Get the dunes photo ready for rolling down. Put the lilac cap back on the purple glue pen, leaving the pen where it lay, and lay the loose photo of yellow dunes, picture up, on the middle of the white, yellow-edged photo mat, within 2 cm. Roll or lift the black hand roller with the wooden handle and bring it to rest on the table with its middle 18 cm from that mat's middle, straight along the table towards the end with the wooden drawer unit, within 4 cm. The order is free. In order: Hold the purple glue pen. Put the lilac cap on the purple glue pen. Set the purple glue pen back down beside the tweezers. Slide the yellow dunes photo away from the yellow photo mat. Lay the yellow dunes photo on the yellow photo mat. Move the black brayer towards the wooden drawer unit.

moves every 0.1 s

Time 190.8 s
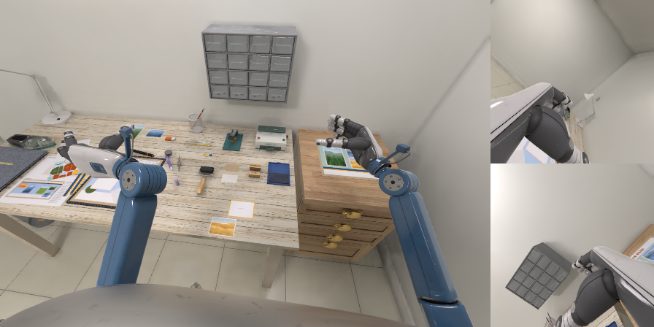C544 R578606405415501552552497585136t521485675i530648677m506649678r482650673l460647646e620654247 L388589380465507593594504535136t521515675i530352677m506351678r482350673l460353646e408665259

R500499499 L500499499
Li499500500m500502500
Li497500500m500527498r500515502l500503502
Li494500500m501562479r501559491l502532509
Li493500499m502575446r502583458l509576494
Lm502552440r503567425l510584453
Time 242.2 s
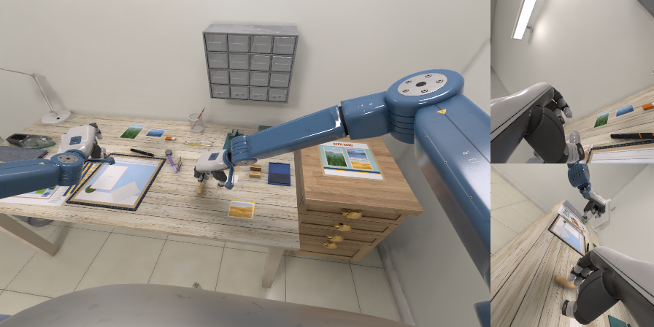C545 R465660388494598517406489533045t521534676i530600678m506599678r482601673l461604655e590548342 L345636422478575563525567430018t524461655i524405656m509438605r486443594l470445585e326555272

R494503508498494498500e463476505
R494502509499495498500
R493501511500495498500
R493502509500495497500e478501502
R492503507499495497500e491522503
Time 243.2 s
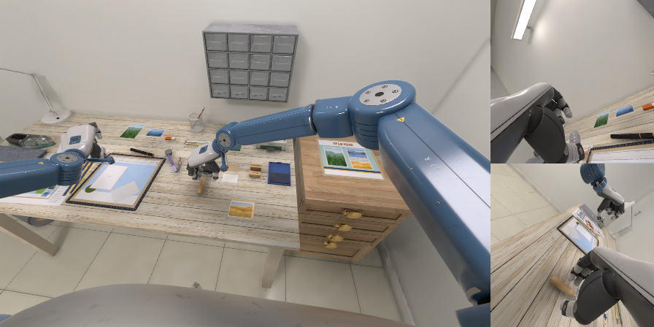C545 R457664398501599510401500512046t521533676i530600678m506600678r482601673l461604655e574554344 L345636422478575563525567430018t524461655i524405656m509438605r486443594l470445585e326555272

R497500501
R500499500
hold
hold
R499501499499500501500i500499500r500499500l500499500
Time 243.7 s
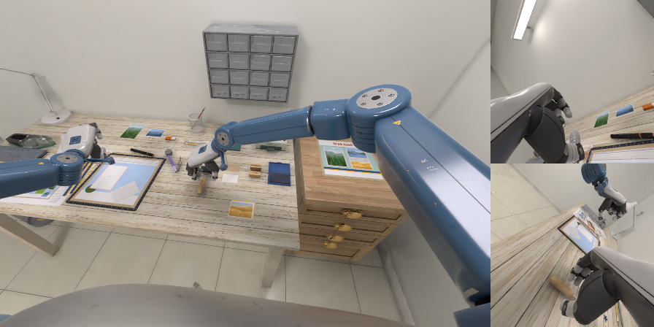C544 R457665399501599510401500511046t521533676i530600678m506600678r482601673l461604655e573556344 L345636422478575563525567430018t524461655i524405656m509438605r486443594l470445585e326555272

R497503500497500501500r500498500l500498500
R493507501494500500500t501507499i500496499m500498499l500498500
R490508502492499501500t500501500i500499500m500499500e484539497
R488511502491499501500t500502500i500498500e479546495
R490512503491500501500t501509498i500495499m500497499e475545494
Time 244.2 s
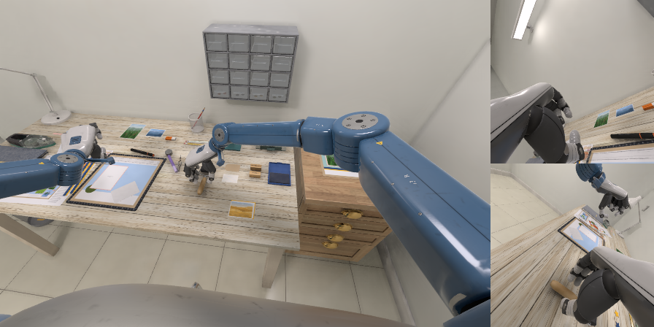C545 R452670399500600497400501509041t521536676i530597678m506599678r482599673l461602655e569570343 L345636422478575563525567430018t524461655i524405656m509438605r486443594l470445585e326555272

R491512501492500501500t500501500i500499500m500499500e476537492
R494512500495500501500t500497501i500502501e479529493
R497510500498500501500e485521494
R500509499i500502500e490517495
R501508499e493515495
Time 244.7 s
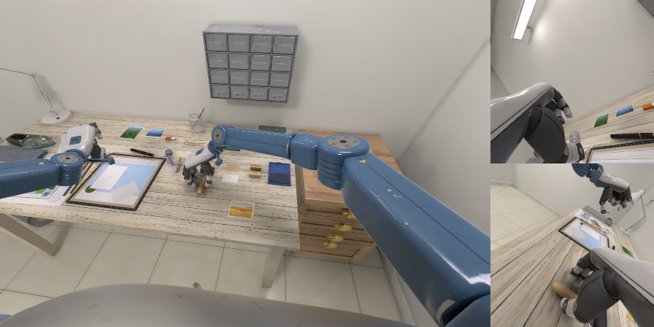C545 R450676400499599489400500509041t522536677i530597678m506598678r482599673l461602655e562583340 L345636422478575563525567430018t524461655i524405656m509438605r486443594l470445585e326555272

R501508498e493515495
R500506499e491513496
R501504498e492510497
R501500499e492507498
Re493505498
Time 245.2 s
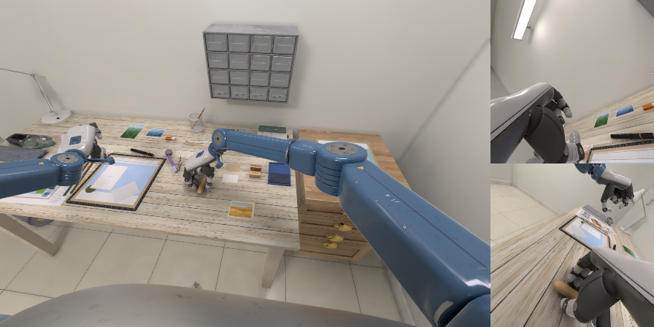C544 R450679400499599489400500509041t522536677i530598678m506598677r482599673l461602655e561588339 L345636422478575563525567430018t524461655i524405656m509438605r486443594l470445585e326555272

hold
hold
Rt500503500i500497500m500498501r500496500l500496500
R501498499t500505500i500496500m500496500r500495500l500495500e493507498
Ri500496500m500496500r500495500l500495500
R501499498t500504500i500495500m500495500r500495500l500495500
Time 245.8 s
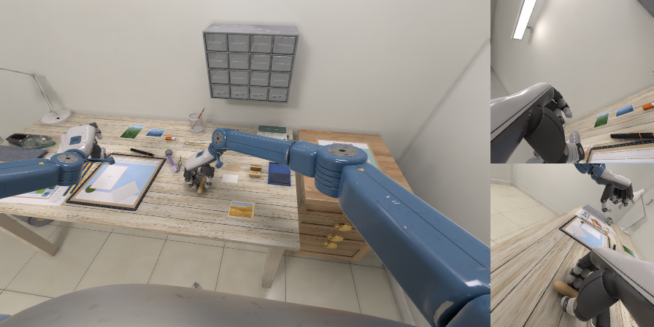C545 R450679400499599489400500509033t522540677i530594678m506594677r482594673l461597655e562590339 L345636422478575563525567430018t524461655i524405656m509438605r486443594l470445585e326555272

Rt500504500i500495500m500496500r500495500l500495500
Rt499504500i500495500m500496500r500495500l500495500
Rt499504500i500495500m500495500r500495500l500495500
Rt500504500i500495500r500495500l500495500
Rt500499500i500498500m500496500r500495500l500495500
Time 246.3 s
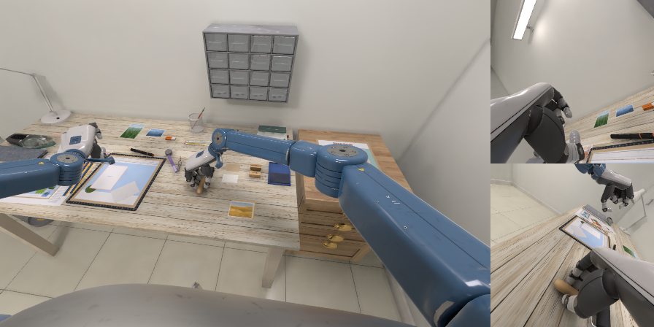C544 R450679400499599490400500509022t521544677i530588678m506588678r482587673l461590655e562589339 L345636422478575563525567430018t524461655i524405656m509438605r486443594l470445585e326555272

Rt500499500i500501500m500495500r500495500l500495500
Rr500495500l500495500
Rt501511497i500494498m500500499r500498500l500498500
Rt502521494i500489497m500499498r500498499
Rt502528491i499486496m500496497
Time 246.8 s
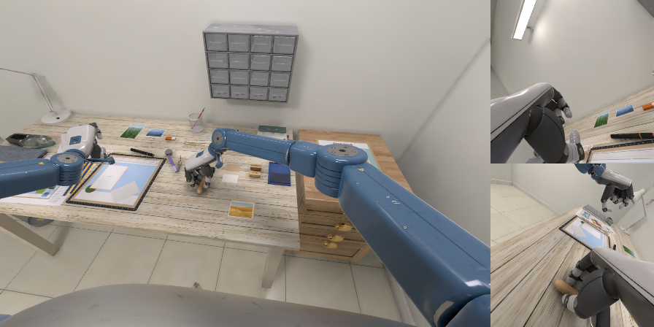C544 R450679400499599490400500509020t522545676i530586678m506585678r482581673l460583655e562589339 L345636422478575563525567430018t524461655i524405656m509438605r486443594l470445585e326555272

Rt502525492m500494498r500497499
R500496499r501496499
R500493499
R502487498r501497499
R504481497i500485495r500498499
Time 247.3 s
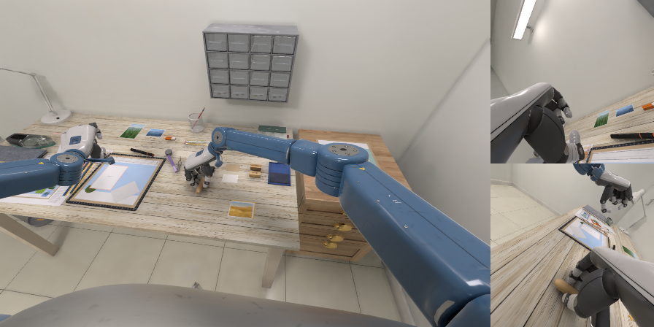C545 R450677400499599489400500509018t522547676i529587678m505585678r483581673l460583655e563588339 L345636422478575563525567430018t524461655i524405656m509438605r486443594l470445585e326555272

R507477497
R508476496
R508481496
R506487496
hold
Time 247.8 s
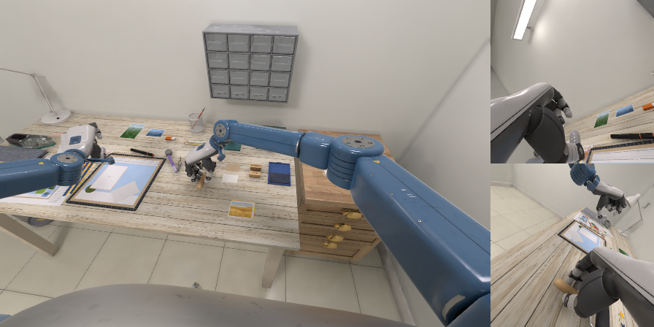C544 R453667398499599490400500509018t522547676i530586678m505585678r482581673l460583655e569583340 L345636422478575563525567430018t524461655i524405656m509438605r486443594l470445585e326555272

hold
hold
hold
R506497496t501523492r500497498
R512496493e509498500
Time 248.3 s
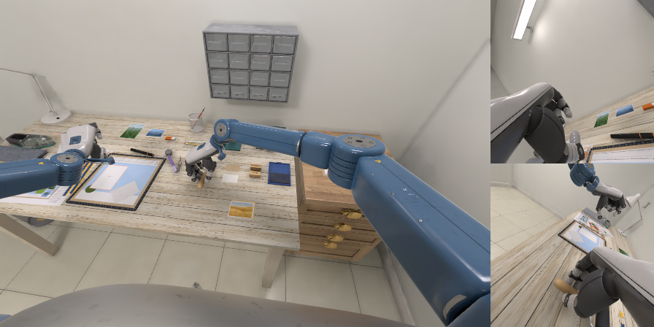C545 R453667398499599489400500509018t522547676i530586678m505585678r482581673l460583655e570583340 L345636422478575563525567430018t524461655i524405656m509438605r486443594l470445585e326555272

R521496489e519496500
R529495485500499500500e527496499
R538495481e538498496
R544494478499499500500e544498493
R546494476e545496491
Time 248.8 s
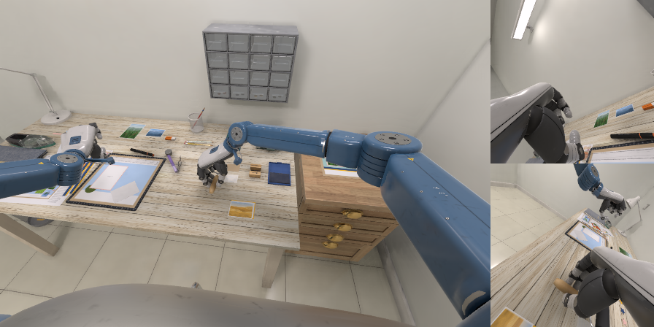C545 R470665390499600491400500508018t522547676i530586678m505585678r482581672l460583655e590580339 L345636422478575563525567430018t524461655i524405656m509438605r486443594l470445585e326555272

R547493476499499500500e544496489
R546494476e542498487
R547496477498499499500e540499485
R546498476e539499483
R547500476498499500500e539499481
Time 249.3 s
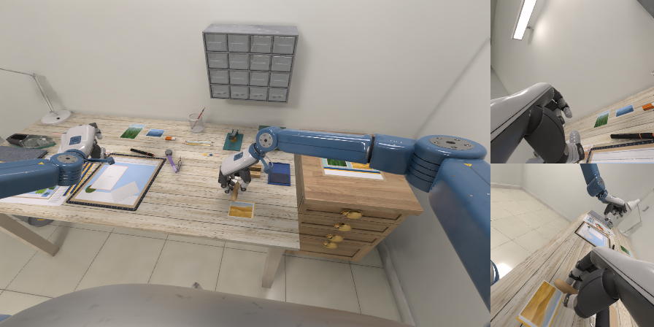C544 R493662378499600491400500507018t522547676i530586678m505585678r482581672l460583655e615577331 L344636422478575563525567430018t524461655i524405656m509438605r486443594l470445585e326555272

R546504476t500523493e538501479
R546506477e535503478
R546508476e533504477
R546509476e533503475
R546510476e531504474
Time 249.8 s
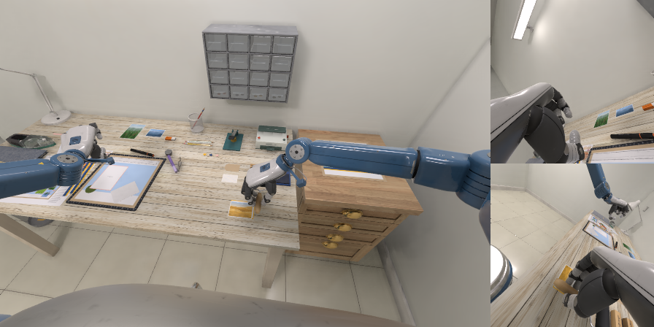C544 R517666367499600490400499507018t522547676i530586678m505585678r482581672l460583655e637577317 L344636422478575563525567430018t524461655i524405656m509438605r486443594l470445585e326555272

R546509477e530502473
R543510479e527502474
R538512481e522502477
R529513484e514505483
R520513489
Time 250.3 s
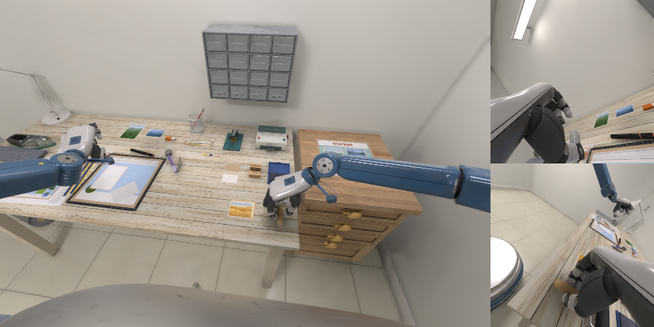C544 R537672357499599490400499507018t522547676i530586678m505585678r482581672l460583655e651578303 L344636422478575563525567430018t524461655i524405656m509438605r486443594l470445585e325555272

R511514494
R505513497
R502510499
R501506499
R500504499
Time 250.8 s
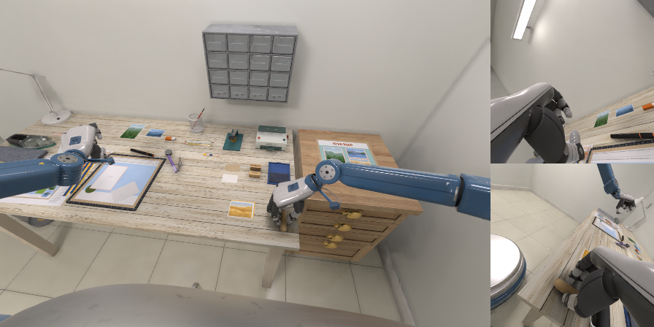C544 R540678355499599489400500506018t522547676i530586678m505585678r482581672l460583655e652581301 L344636422478575563525567430018t524461655i524405656m509438605r486443594l470445585e326555272

hold
Rt499523492r501499500
R501501499
hold
hold
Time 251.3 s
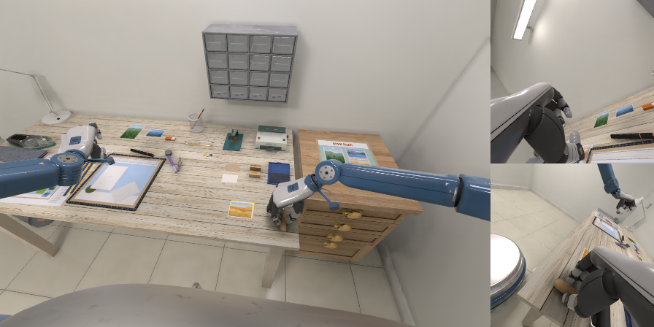C544 R540678356499599489400500506018t522546677i530586678m505585677r483582672l460583655e652581301 L344636422478575563525567430018t524461655i524405656m509438605r486443594l470445585e326555273

hold
Rt499512497i499492498m500497499r500499500
Rt500501500i500499500m500499500r500499500
Rt500499500i500501500m500501500r500501500l500501500
hold
Rt500500499i500501500m500501500r500502500l500502500
Rt500500499i500501500m500502500r500502500l500502500
Rt500496500i500505500m500506501r500505500l500505500
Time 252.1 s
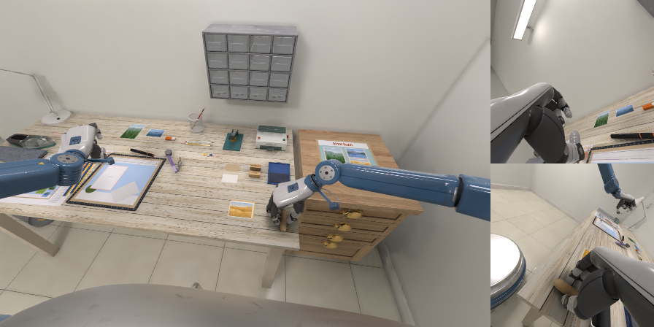C544 R540679356499599489400500506023t522544676i530589678m505586677r482584672l460586655e652581301 L344636422478575563525567430018t524461655i524405656m509438605r486443594l470445585e326555273

Rt500492500i500508499m500511500r500512500l500511500
Rt500491500i500509500m500515501r500513500l500512500
Ri500505500m500514501r500510500l501511500
Rt500498500m501510501
Rm501507502
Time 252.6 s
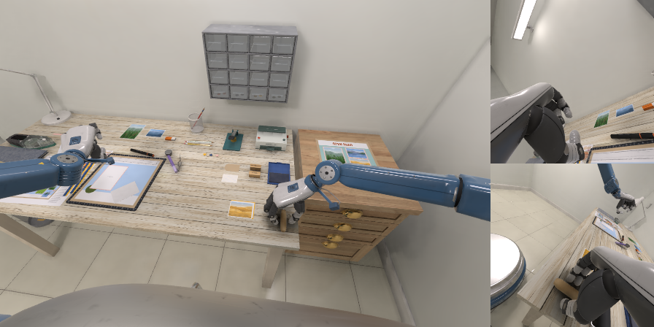C544 R540679356499599489400500506044t521534676i530598678m506602677r482599672l461601655e652581301 L344636422478575563525567430018t524461655i524405656m509438605r486443594l470445585e326555273

hold
R500498498m500502502
R500494498
R500489498m499500501
R501480498502500500500m499496500
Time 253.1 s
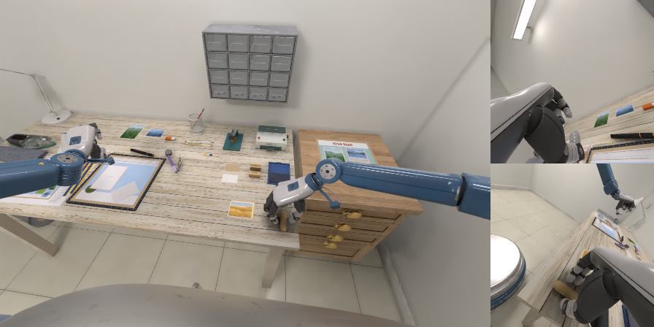C544 R539676355499599490400500506045t521535676i530598678m506603679r482599672l461602655e652580301 L344636422478575563525567430018t524461655i524405656m509438605r486443594l470445585e326555272

R501471496503500499500m500495499e506483499
R500462491506500499500m500496499e510478495
R499456486509500499500e512476491
R499456482511500499500m500499500e515477486
R498460481511499499500e513480487
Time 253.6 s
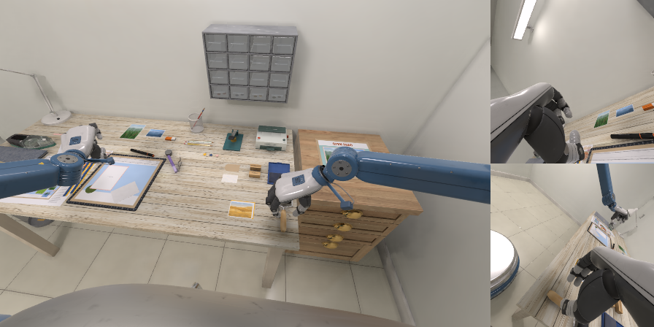C544 R539655350501600505400501507042t521535676i530598678m506599678r482599672l461602655e659569296 L344636422478575563525567430018t524461655i524405656m509438605r486443594l470445585e326555273

R498470483509499499500e510484490
R499479488506500499500e506489494
R500489493503500500500e502497497
R501495497
hold
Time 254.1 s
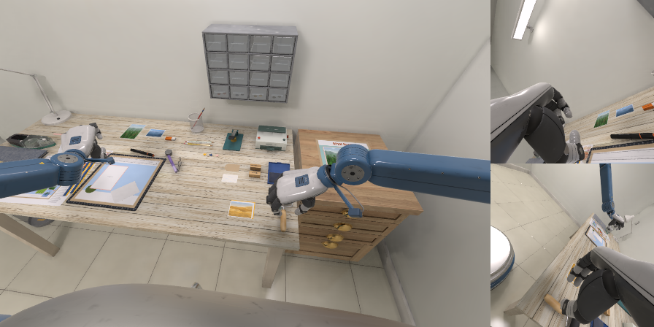C544 R539648347502599514400501507042t521535676i530598678m506598678r482599672l461602655e663564291 L344636423478575563525567430018t524461655i524405656m509438605r486443594l470445585e326555273

hold
hold
hold
hold
hold
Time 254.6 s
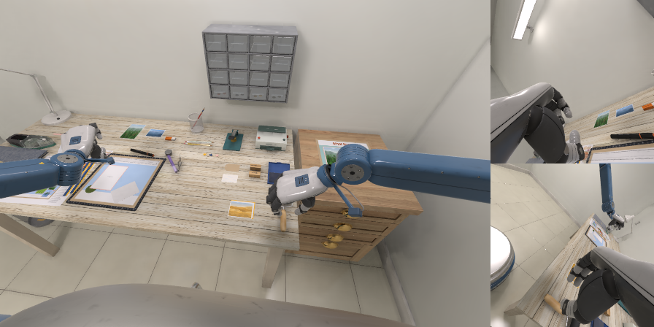C544 R539648347502599513400501506042t521535676i530598678m506598678r482599672l461602655e663564292 L344636422478575563525567430018t524461655i524405656m509438605r486443594l470445585e326555273

hold
hold
hold
hold
hold
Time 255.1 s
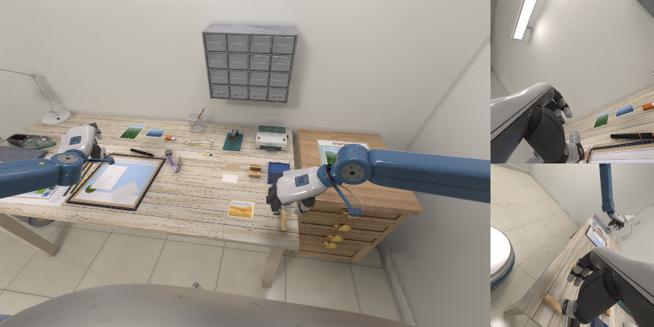C544 R539648347502599513400501506042t521535676i530598678m506598678r482599672l461602655e663564292 L344636422478575563525567430018t524461655i524405656m509438605r486443594l470445585e326555273

done
